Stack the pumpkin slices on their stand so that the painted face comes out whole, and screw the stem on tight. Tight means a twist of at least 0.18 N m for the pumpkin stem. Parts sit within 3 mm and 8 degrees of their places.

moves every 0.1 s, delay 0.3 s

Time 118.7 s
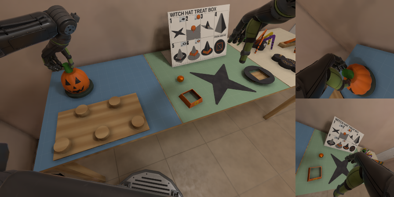C552 R570554343500600500516500599096t515488623i521606624m504606625r487607622l472604602e612551277 L404589369501600501600499502030t515476624i521431625m504432626r487431622l472428610e392537304

L500500498500528500500
L499499498500544500500t499491498i499506499m500503499r500503500l500504500
L499498498500552500500t498492499m500504500e468505465
L499499498500555500500e469507461
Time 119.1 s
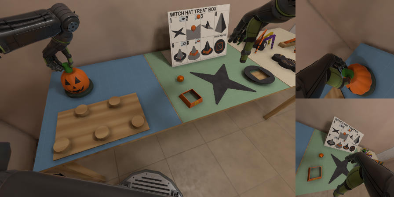C552 R570553343500600500516500599096t515488623i521606624m504606625r487607622l472604602e612550277 L405588369500600500600500493024t516473624i521433625m504435625r487438622l472435609e388537300

L499499498500556500500i500506499
L499500498500555500500
L499499499501551500500
L499499499501547500500
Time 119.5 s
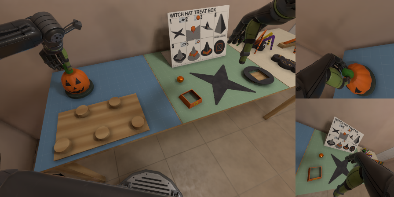C552 R570554343500600500516500599096t515488623i521606624m504606625r487607622l472604602e612551278 L405589370500600499559499419022t517472624i521433626m504436625r487441622l472439609e375541286

L499499499500545500500
L500499499500544499500
L500500499501543499500
L500499499501543500500e505497510
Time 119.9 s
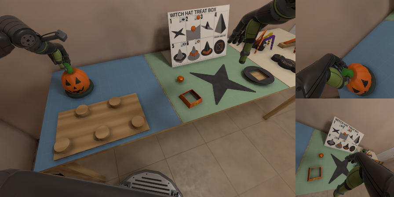C552 R570554343500600500516500599096t515488623i521606624m504606625r487607622l472604602e612551278 L405589370500600499500499400022t516472624i521433626m504436626r487441622l472439609e370545277

L500499499501543500500
L500499500500546500500
L500500499500551500500
L501500499500554499500
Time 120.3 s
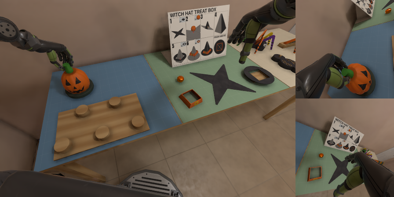C552 R570554343500600500516500599096t515488623i521606624m504606625r487607622l472604602e612551278 L404589370500600500434500424022t515471624i521433626m503436626r487441622l472439609e372544280

L501499499500554499500
L502499499500542499500
L502499498500521500500t498494498m501504498
hold
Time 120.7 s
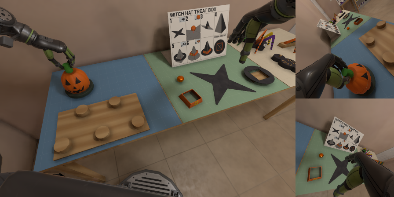C552 R570554343500600500516500599096t515488623i521606624m504606625r487607622l472604602e612550278 L404589370500600500402500482022t515471624i521433626m503436626r487441622l472439609e384544298

hold
L501499499500500500500
Lt501494499i500504499m500502499
hold
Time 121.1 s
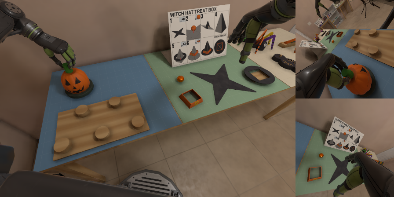C552 R570554343500600500516500599096t515488623i521606624m504606625r487607622l472604602e612550277 L405589370501600500401501510022t513472624i521434626m504436625r487441622l472439609e389544303

hold
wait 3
L501499499500497500500t500497500i500502500m500501500
L501499499500490500500t499500500i500501500m500501500
L500499499500473501500t500502500i500498500m500498500r500498500l500498500
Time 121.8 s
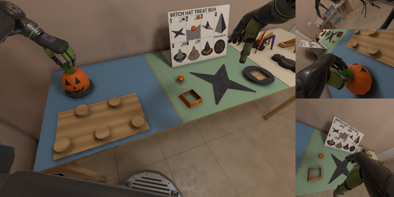C552 R570554343500600500516500599096t515488623i521606624m504606625r487607622l472604602e612550278 L405589370501600500401501510023t514473624i522434625m504436625r487441622l472439609e390544303

L500499499500456501500t500504500i500495500m500495500r500495500l500495500
L499498498501449500500t501505500i500494500m500492500r500488500l500490500
L500498497501449499500t501504500r500488500l500490500e473500457
L501498498501453499500t501502500i499498500l500491500e481499466
